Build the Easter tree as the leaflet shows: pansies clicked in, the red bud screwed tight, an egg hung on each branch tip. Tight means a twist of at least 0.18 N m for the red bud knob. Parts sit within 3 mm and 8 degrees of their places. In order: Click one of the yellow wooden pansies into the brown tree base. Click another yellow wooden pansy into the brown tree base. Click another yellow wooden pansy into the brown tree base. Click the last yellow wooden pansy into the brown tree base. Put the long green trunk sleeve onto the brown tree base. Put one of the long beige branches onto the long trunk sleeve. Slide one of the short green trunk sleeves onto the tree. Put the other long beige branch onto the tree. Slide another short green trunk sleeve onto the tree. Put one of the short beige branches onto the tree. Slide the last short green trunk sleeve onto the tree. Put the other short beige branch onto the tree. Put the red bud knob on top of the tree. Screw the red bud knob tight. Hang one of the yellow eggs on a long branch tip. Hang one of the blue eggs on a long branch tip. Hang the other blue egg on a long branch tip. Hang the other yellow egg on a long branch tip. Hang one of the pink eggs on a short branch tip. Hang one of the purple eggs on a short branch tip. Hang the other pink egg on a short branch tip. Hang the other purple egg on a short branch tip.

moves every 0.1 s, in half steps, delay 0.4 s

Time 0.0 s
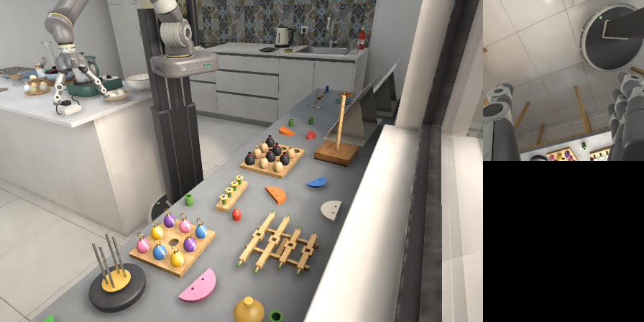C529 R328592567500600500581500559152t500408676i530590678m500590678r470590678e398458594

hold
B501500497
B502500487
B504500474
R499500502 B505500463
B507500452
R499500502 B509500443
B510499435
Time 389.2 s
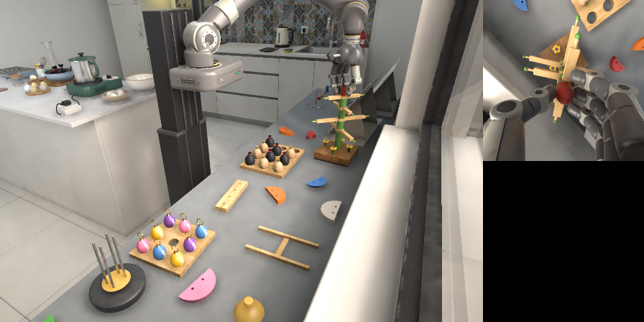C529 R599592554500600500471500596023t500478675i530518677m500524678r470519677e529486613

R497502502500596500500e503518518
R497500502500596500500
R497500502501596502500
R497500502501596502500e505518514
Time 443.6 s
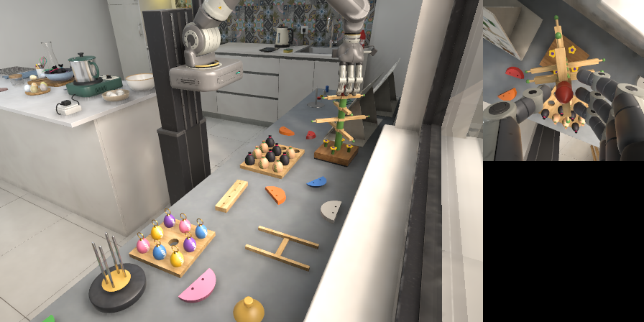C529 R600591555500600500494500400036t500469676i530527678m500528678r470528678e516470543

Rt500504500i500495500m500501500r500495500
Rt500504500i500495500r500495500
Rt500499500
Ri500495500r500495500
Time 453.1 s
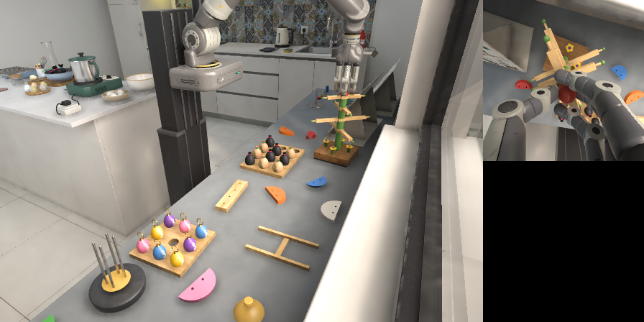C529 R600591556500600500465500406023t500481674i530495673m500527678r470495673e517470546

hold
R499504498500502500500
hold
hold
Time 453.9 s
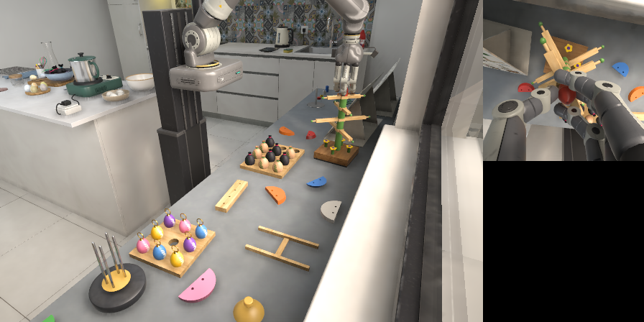C529 R600592556500600500458500409022t500481675i530495673m500527678r470495673e517469547

hold
R500504500501510502500
R499504498501518502500
R497504500502514499500
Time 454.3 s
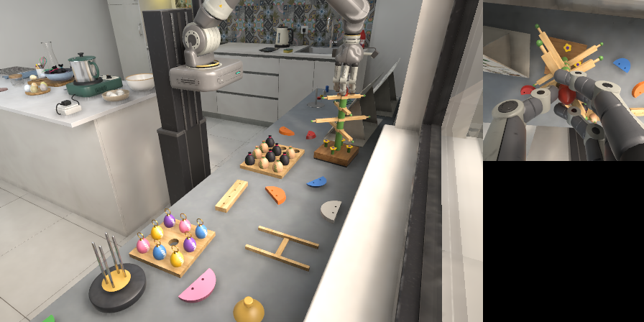C529 R600592556500600499452500412022t500481675i530495673m500527678r470495673e517469548

hold
R498502501
R498502501501502502500
hold
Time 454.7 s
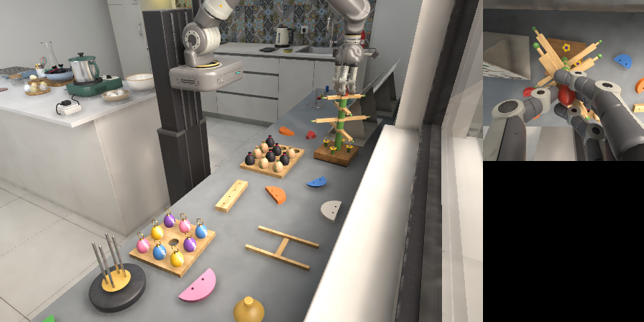C529 R600592555500600500446500416022t500481675i530495673m500526677r470495673e517469548

hold
R498502501500510500500e499502496
R498502501500520500500
hold
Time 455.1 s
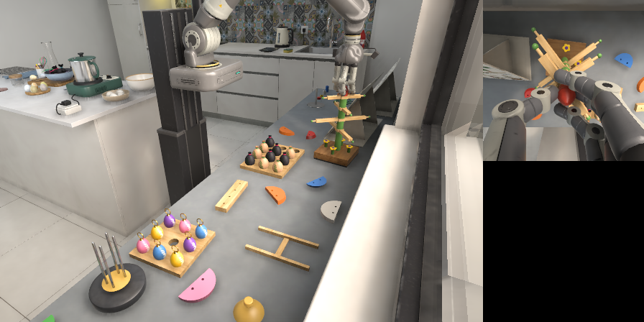C529 R600592555500600500445500416022t500481675i530495673m500526677r470495673e517469548

R498502501500506500500
hold
hold
R500502500500510500500
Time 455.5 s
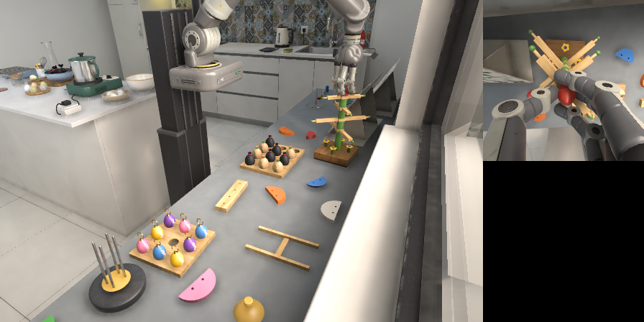C529 R600592555500600500438500421022t500481675i530495673m500526677r470495673e517469548

R500502500500518500500
R500502500500514500500
hold
hold
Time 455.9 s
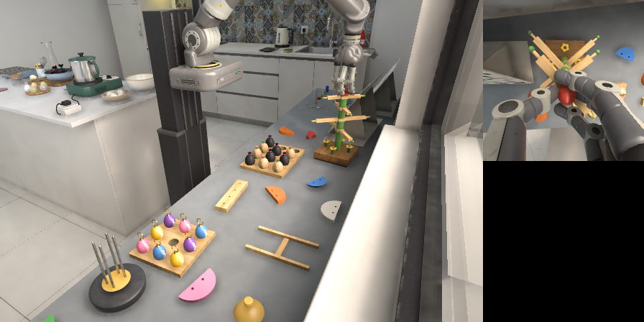C529 R600592555500600500436500423022t500481675i530495673m500526677r470495673e517469548

R500502500500510500500
R500502500500518500500
R500502500500514500500
hold
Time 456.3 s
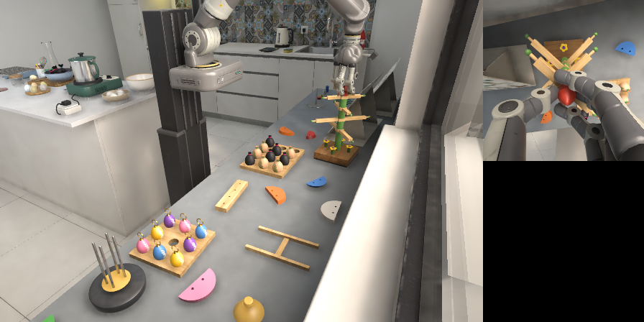C529 R600592555500600500431500427022t500481675i530495673m500526677r470495673e517469549

hold
R500500500t500511496m500483495r500499500
R498498501t500504499m500494499
Rt500499500i500501500m500501500r500501500
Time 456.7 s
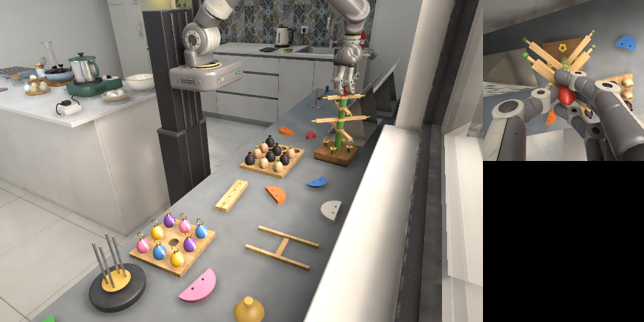C529 R600592555500600500426499433022t500481675i530495673m500526678r470495673e517469550

Rt500498500i500503500m500502500r500503500
R500500500502502499500t500497499i500504500m500503499r500505500
Rt500496500i500505501m500503500r500506501
Rt500487500i500520503m500513500r500520503
Rt500485501i500527504m500514501r500526504
Rt500489500i500524503m500510500r500523503
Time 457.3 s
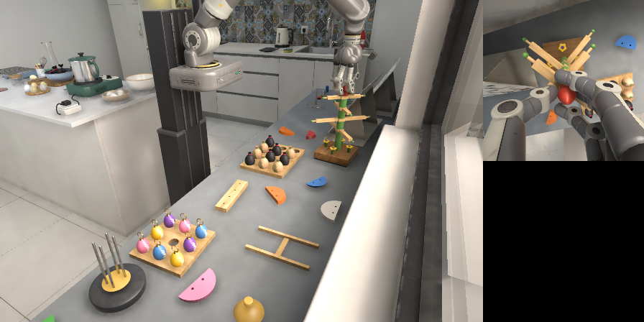C529 R600592555500600500425500434027t500479675i530497673m500529678r470497673e517469550

Rt500494500i500520502m500502500r500520502
Ri500513502m500496500r500513502
Ri500509501m500494500r500509501
Rm500493500
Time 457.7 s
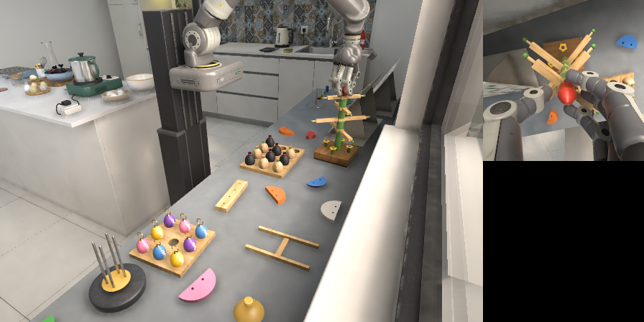C529 R600592555500600500425500434052t500466676i530520676m500542678r470520676e517469550

hold
hold
R498496497500492500500
R496494495500484500500
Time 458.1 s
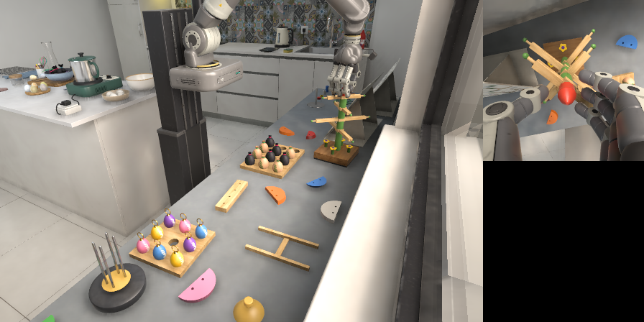C529 R600592555500600500425500434048t500464675i530533678m500536678r470533678e517469550

R496494495500474500500
R498496497500466500500
R498496497500464500500
R496496495500466500500
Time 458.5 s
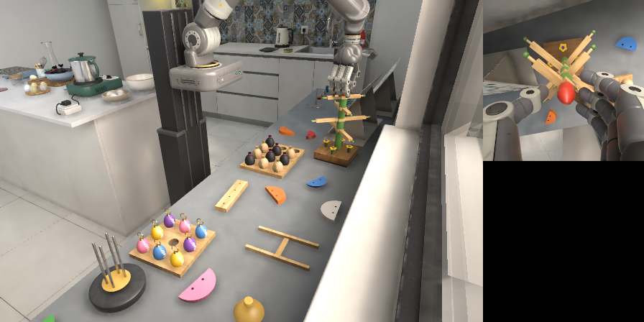C529 R600591555500600500431500428047t500464675i530533678m500534678r470533678e517469549

R498498497500478500500
hold
hold
hold
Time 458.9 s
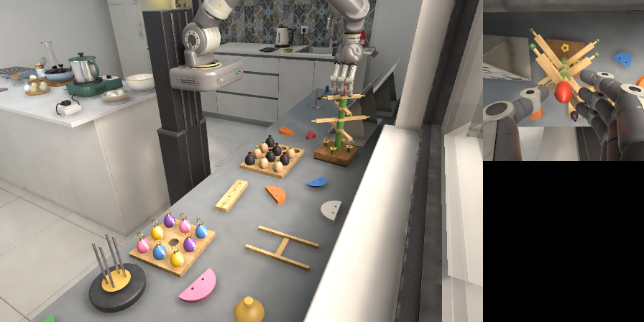C529 R599590554500600500450500413046t500464675i530533678m500534678r470533678e515468547

Rt500500501i500501500r500501500
Rt500492503i500514503m500508502r500512503
Rt500473506i500542503m500526505r500538503
Rt500455503i500565494m500539503r500574490
Rt500451498i500573479m500547498r500569483
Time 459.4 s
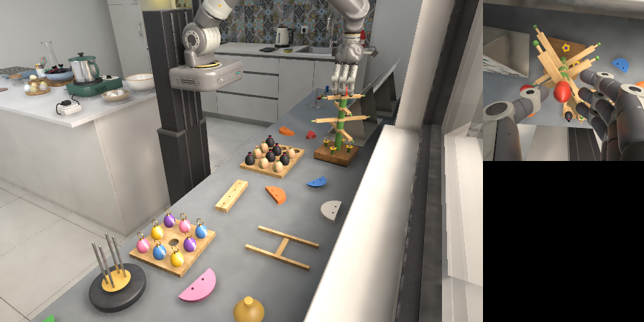C529 R599590554500600500453500412047t500464676i530533678m500534678r470533678e515469547

Rt500466496i500553477m500534495r500548481
Rm500520496
Rt500489496i500513490r500512492
Rt500494497i500505496r500508494
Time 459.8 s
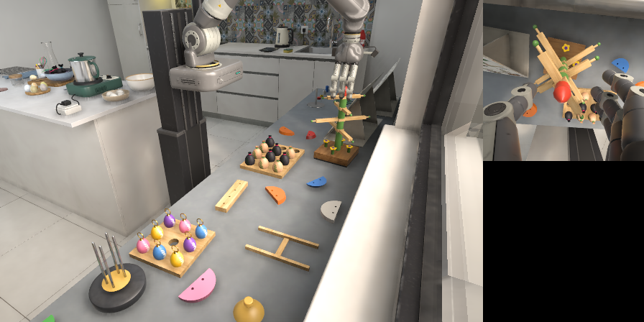C529 R599590554500600500453500412119t500428681i530594676m500570682r470597675e515469547

R500500500500498500500t500501499m500496500r500508494
R499500498500490500500t500511500m500488500
R499498498500482500500e501504487
R499498498500470500500t500510499m500490499
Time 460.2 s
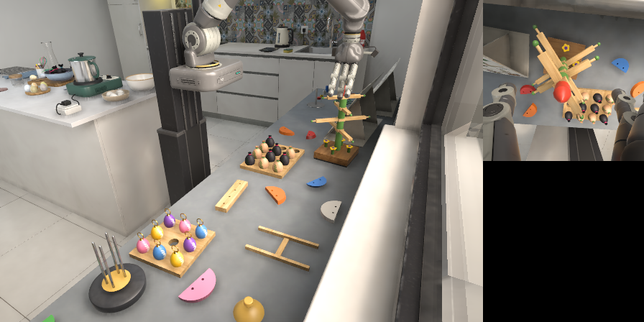C529 R599590554500600500453500412152t500409676i530624658m500591678r470620661e515469547

R500500500500460500500t500508499m500490499
R500502500500454500500t500507499m500489499
R501500502500452500500t500506500m500488500
R500500500500454500500t500507500m500488500
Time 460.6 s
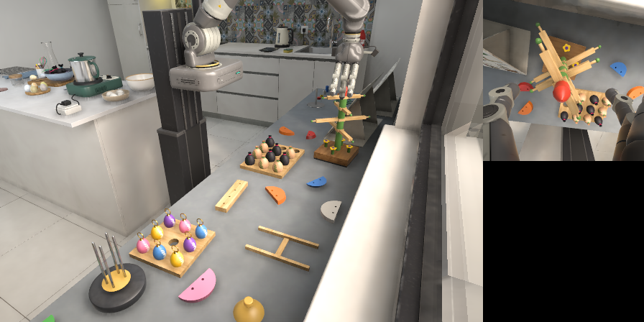C529 R599590554500600500466500406135t500419677i530625657m500578679r470625657e515469545

R499500498500458500500t500507500m500487501
R499500498500466500500t500508499m500488500
R500500500500476500500t500508500m500488500
Rt500508500m500488500
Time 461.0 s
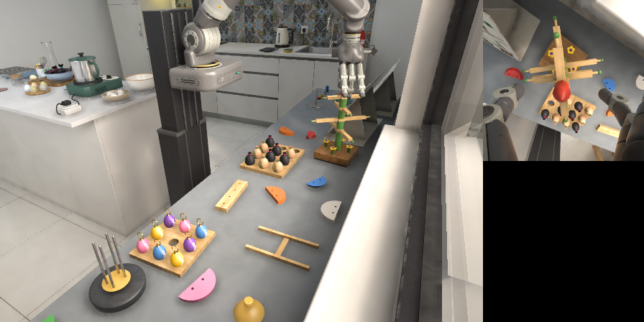C529 R599590554500600500501500400114t500427676i530625657m500564678r470625657e515470543

R500500500500498500500t500509500m500488500
Rt500510500m500488500
Rt500510500m500488500
Rt500510500m500488500
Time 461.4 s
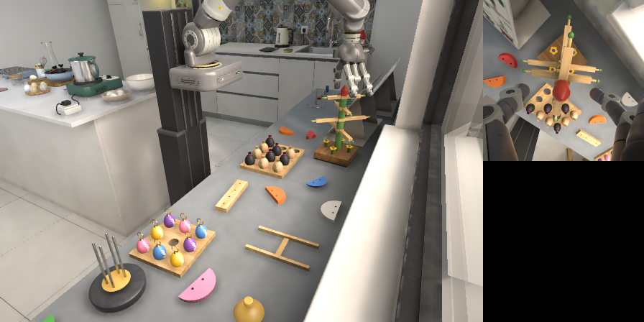C529 R599590554500600500520500402091t500435676i530625657m500550678r470625657e515470542

Rt500509500m500494500
Rt500511500m500495500
Rt500512500m500496500
Rt500512500
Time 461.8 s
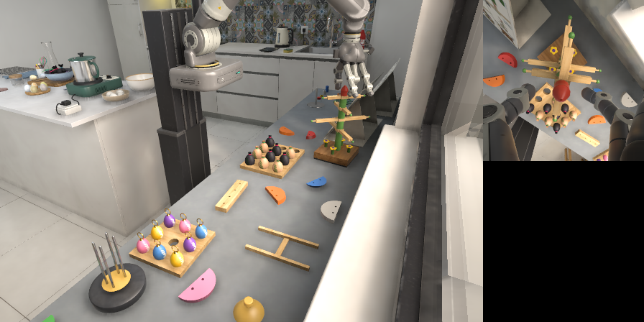C529 R599590554500600500520500402064t500447676i530625657m500534678r470625657e515470542

Rt500512500
Rt500502499m500497499
Rt500507498i500498502m500488496r500498502
Rt500506500i500500499m500501500r500500499
